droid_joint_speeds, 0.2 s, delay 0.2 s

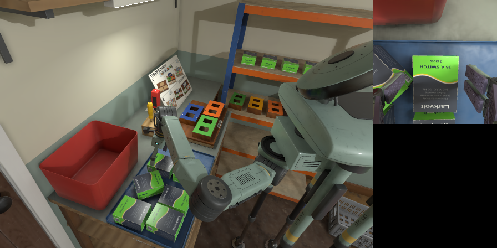R joints -44 105 78 113 79 88 -52, 683 -126 88, 16 -6 -98, -33 -94 0, 96. Torso joints 618. Base. Camera 588 548 788, -3 -80 -60, -100 -1 6

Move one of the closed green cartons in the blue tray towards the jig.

[0.02, -0.08, 0.19, 0.11, 0.19, -0.13, -0.09, 0.20, 0.000, 0.000, 0.000, 0.00]
